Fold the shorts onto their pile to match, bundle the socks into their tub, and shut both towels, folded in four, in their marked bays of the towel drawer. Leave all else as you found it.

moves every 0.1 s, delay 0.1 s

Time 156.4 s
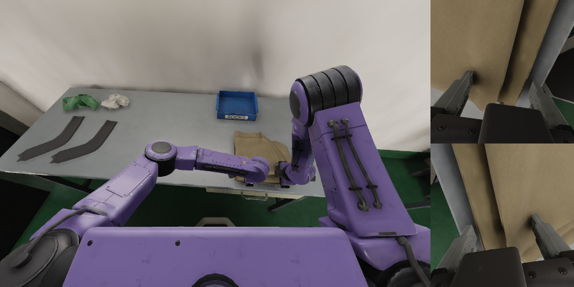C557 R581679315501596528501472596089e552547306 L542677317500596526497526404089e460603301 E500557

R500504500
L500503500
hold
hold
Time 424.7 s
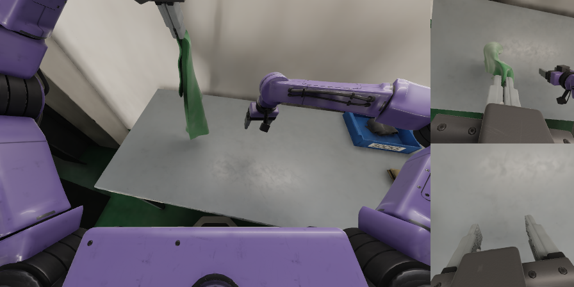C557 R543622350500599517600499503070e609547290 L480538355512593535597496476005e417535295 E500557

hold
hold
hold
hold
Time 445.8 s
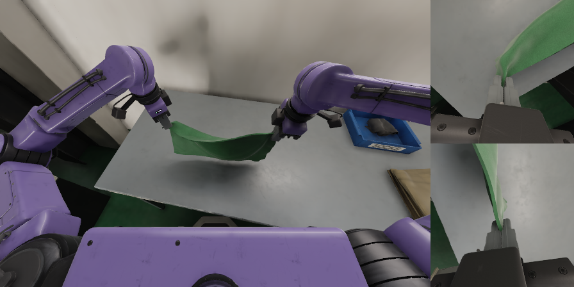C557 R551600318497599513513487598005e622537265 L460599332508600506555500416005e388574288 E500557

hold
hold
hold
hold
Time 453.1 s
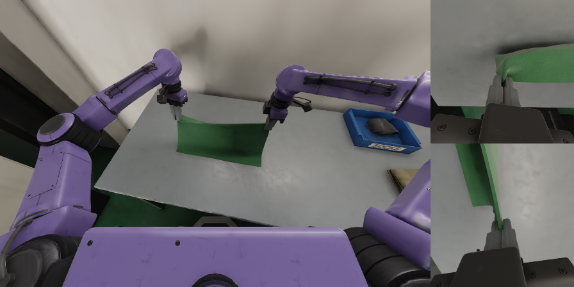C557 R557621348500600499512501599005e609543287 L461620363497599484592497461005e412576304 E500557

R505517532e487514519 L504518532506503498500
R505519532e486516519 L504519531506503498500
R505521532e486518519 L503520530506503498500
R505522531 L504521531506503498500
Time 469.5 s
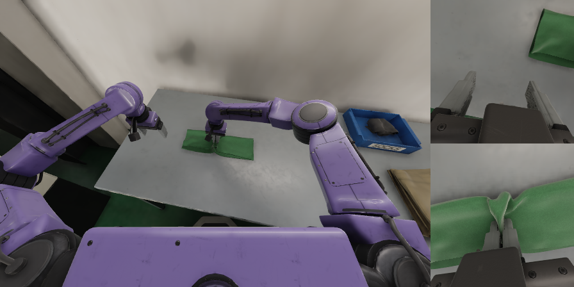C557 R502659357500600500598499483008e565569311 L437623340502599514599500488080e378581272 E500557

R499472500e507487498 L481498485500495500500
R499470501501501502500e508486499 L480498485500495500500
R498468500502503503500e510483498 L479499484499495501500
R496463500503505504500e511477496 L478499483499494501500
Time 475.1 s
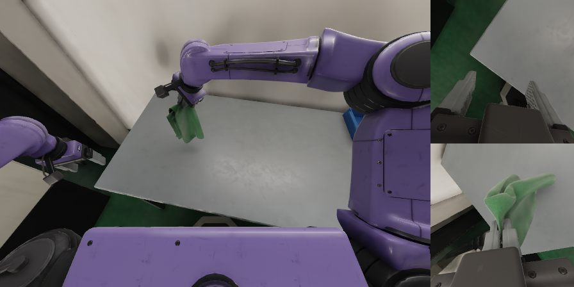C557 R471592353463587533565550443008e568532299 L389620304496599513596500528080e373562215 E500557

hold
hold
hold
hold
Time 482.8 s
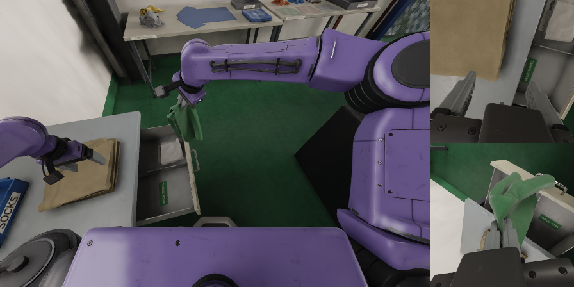C557 R471592353463587533565550443008e567532300 L389620304496599513596500528080e373562214 E500557

L499500500 B500500538
R498500500 B500500547
R498499499500500500500 L499500499 B500500555
L499500498 B500500563
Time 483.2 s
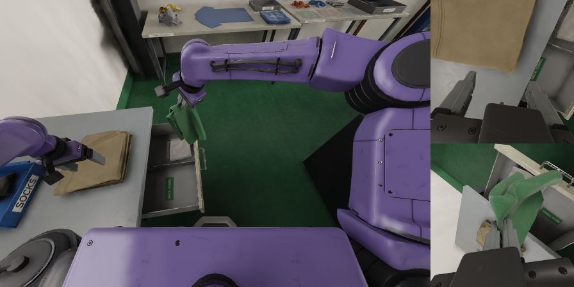C557 R471592353463587533564550442008e566532300 L389620304496599513596500528080e373562212 E500557

B500500569
B500500574
R500500500 B500500578
R500500500500498499500 B500500581
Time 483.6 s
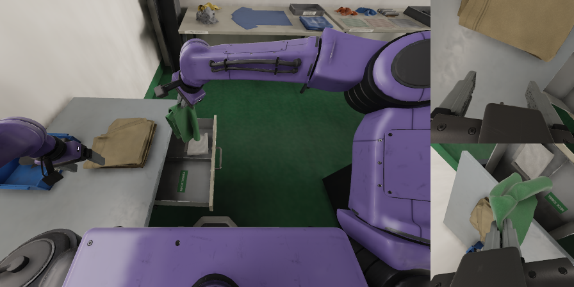C557 R471592353463587533564550442008e566532301 L389620304496599513596500528080e373562211 E500557

B500500583
B500500584
B500500584
B500500581
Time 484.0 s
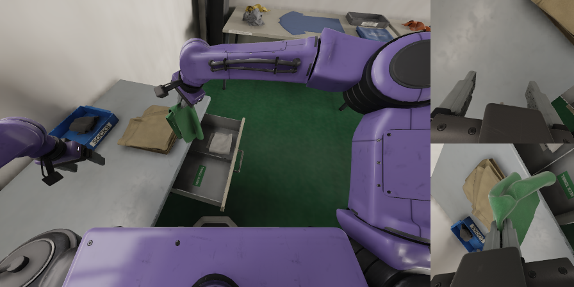C557 R471592353463587533565549443008e565533301 L389620304496599513596500528080e373562210 E500557

B500500578
B500500573
B500500568
B500500560
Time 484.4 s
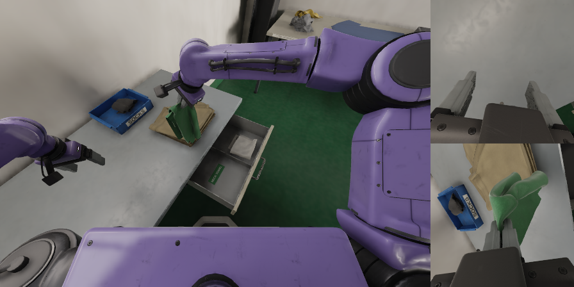C557 R471592353463587533565549443008e566533301 L389620304496599513596500528080e373562211 E500557

B500500553
B500500545
R502500500 B500500536
B500500526
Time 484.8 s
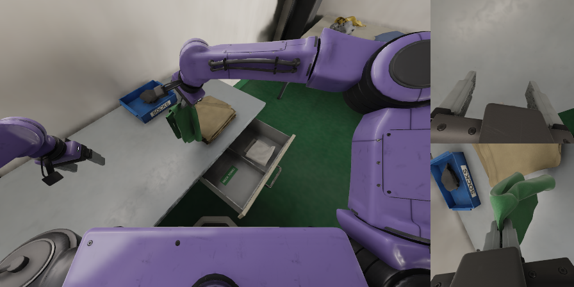C557 R471592353463587533565549443008e567533300 L389620304496599513596500528080e373562213 E500557

L501499501 B500500516
R502499500 L502499502
hold
hold
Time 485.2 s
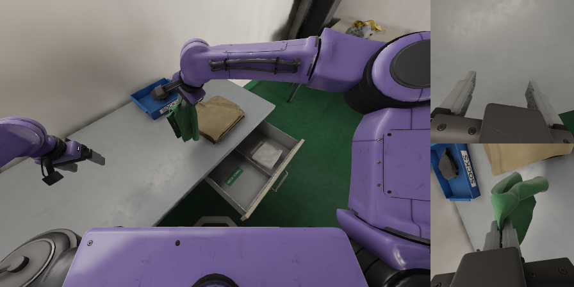C557 R471592353463587533565549443008e568532299 L389620304496599513596500528080e373562215 E500557

R501500500
R500500500501500500500
hold
hold
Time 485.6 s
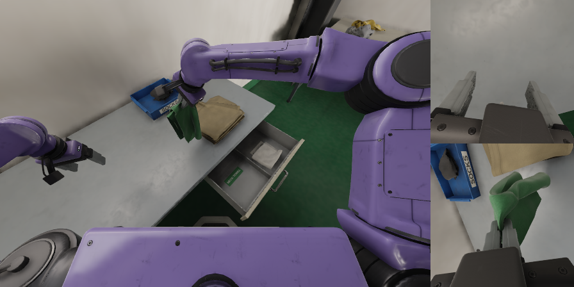C557 R471592353463587533565550443008e568532299 L389620304496599513596500528080e373562215 E500557

hold
hold
hold
hold
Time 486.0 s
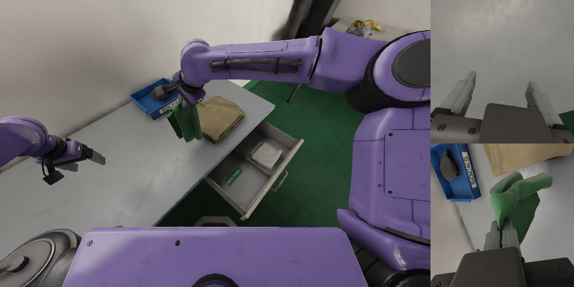C557 R471592353463587533565550443008e568532299 L389620304496599513596500528080e373562215 E500557

hold
hold
hold
hold
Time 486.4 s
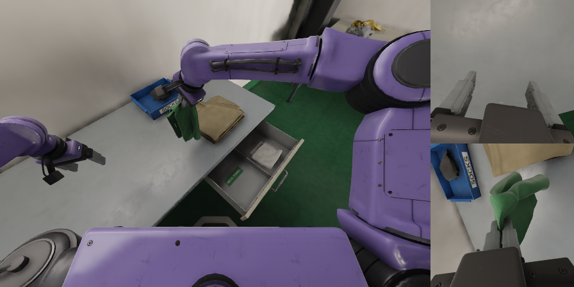C557 R471592353463587533565550443008e568532299 L389620304496599513596500528080e373562215 E500557

hold
hold
hold
hold
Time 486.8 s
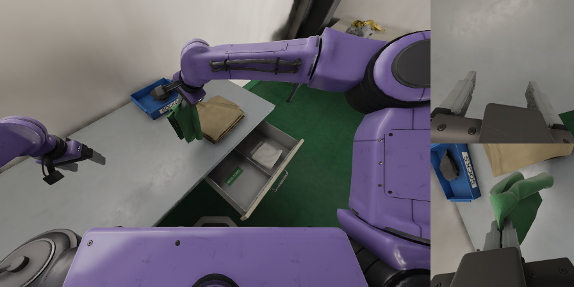C557 R471592353463587533565550443008e568532299 L389620304496599513596500528080e373562215 E500557

hold
hold
hold
hold
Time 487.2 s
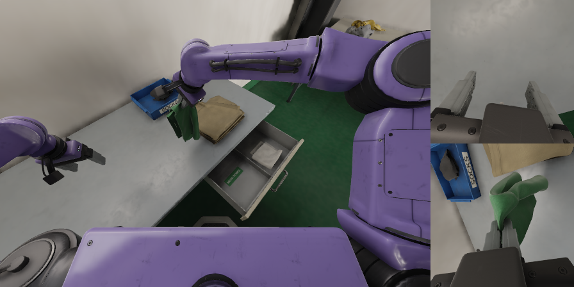C557 R471592353463587533565550443008e568532299 L389620304496599513596500528080e373562215 E500557

hold
hold
hold
hold
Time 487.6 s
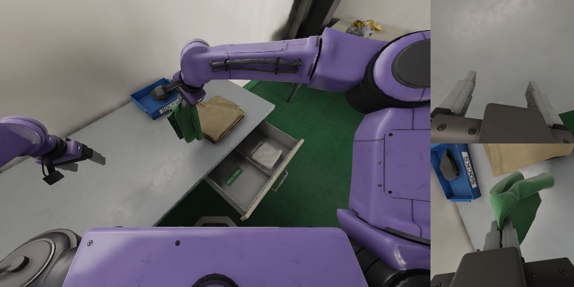C557 R471592353463587533565550443008e568532299 L389620304496599513596500528080e373562215 E500557

hold
hold
hold
hold
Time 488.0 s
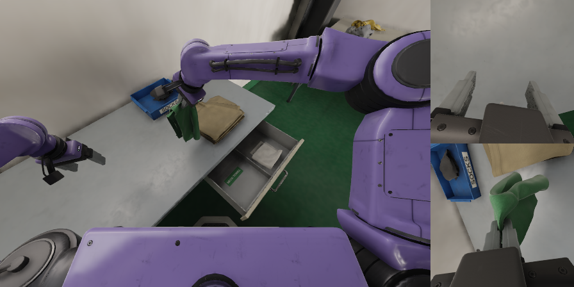C557 R471592353463587533565550443008e568532299 L389620304496599513596500528080e373562215 E500557

hold
hold
R494505504504500504500
R487510507508500508500
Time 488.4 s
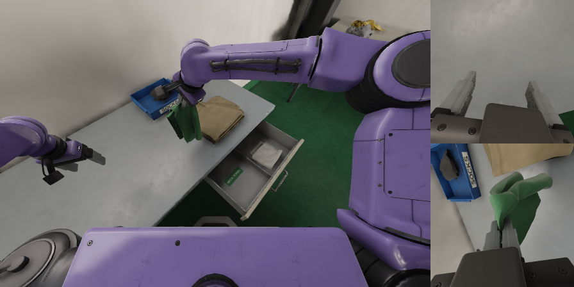C557 R471592353463587533565550443008e568532299 L389620304496599513596500528080e373562215 E500557

R482515510510499511500
R480515511512499512500
R480515511512499513500e493502502
R480515511513500514500e490501501
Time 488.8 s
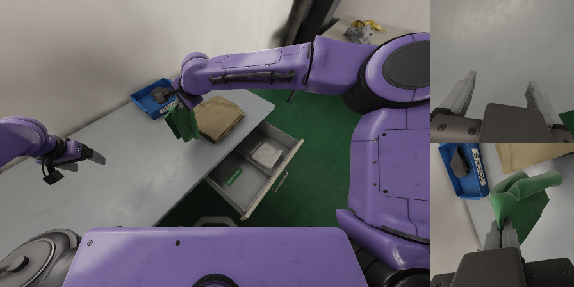C557 R465596356454578542559563449008e566533300 L389620304496599513596500528080e373562215 E500557

R480514510512500514500
R480515510512499514500e488508505
R478515508512498513500e502535519
R479514507511499513500e516565530
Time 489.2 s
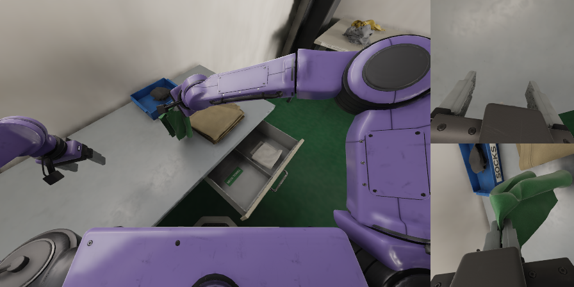C557 R459601360443564552548577458008e563536302 L389620304496599513596500528080e373562215 E500557

R486508507508500510500e519562526
hold
R500499504
hold
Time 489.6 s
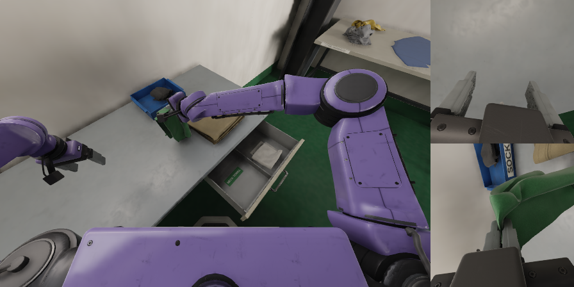C557 R454604361437554556541584465007e567551308 L389620304496599513596500528080e373562215 E500557

R500499499501501501500
R500500500
hold
R500500501501500501500
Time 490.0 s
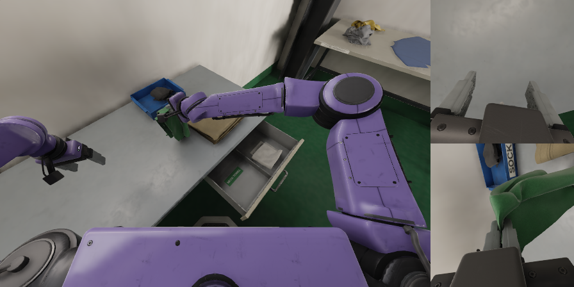C557 R454604362437553557540585465007e568552308 L389620304496599513596500528080e373562215 E500557

hold
R500499500
hold
hold
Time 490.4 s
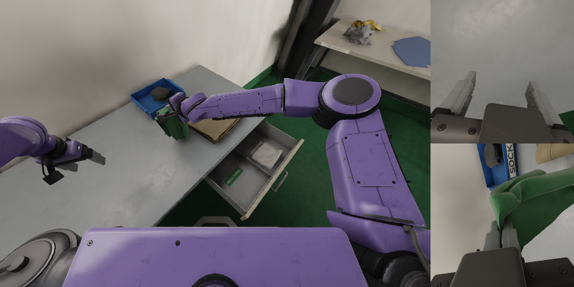C557 R454604362437553557540585465007e568552308 L389620304496599513596500528080e373562215 E500557

hold
hold
hold
hold
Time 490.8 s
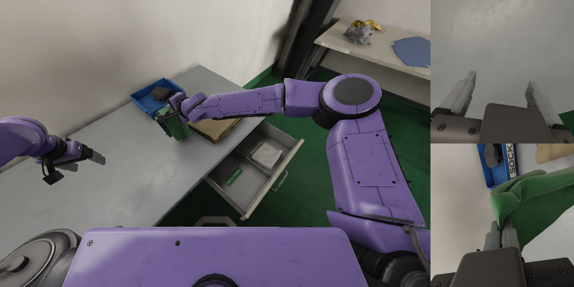C557 R454604362437553557540585465007e568552308 L389620304496599513596500528080e373562215 E500557

hold
hold
hold
hold
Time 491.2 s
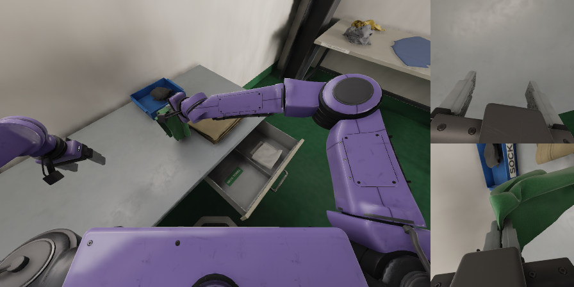C557 R454604362437553557540585465007e568552308 L389620304496599513596500528080e373562215 E500557

hold
hold
hold
hold
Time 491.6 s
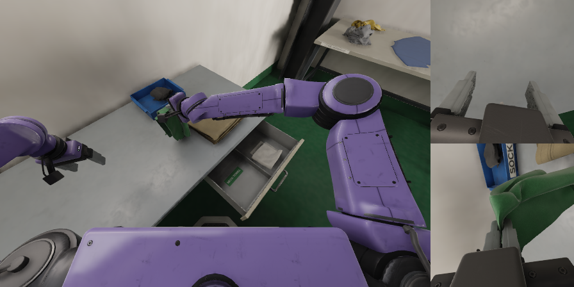C557 R454604362437553557540585465007e568552308 L389620304496599513596500528080e373562215 E500557

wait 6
R501501499
R503507498e505512503
R505514496e510523505
R509518493e515532506
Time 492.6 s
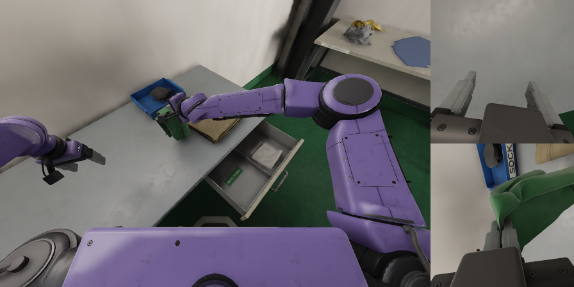C557 R455605361437553557540585465007e569555309 L389620304496599513596500528080e373562215 E500557

R512519491e518536505
R516518488500500500500e523532502
R519516486e523531500
R523513483499500499500e529531497
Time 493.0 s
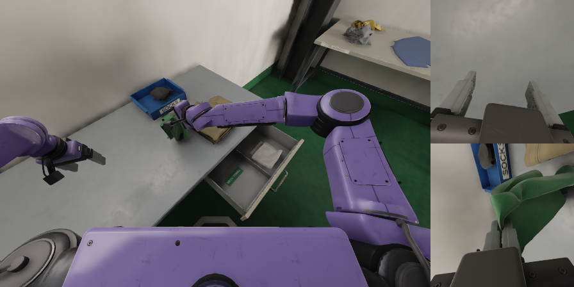C557 R459612358437553557540585465007e576565310 L389620304496599513596500528080e373562215 E500557

R526511481498500499500e531535494
R529510479498500499500e534538491
R531510477498500499500e532534489
R531511478498500498500e530525488
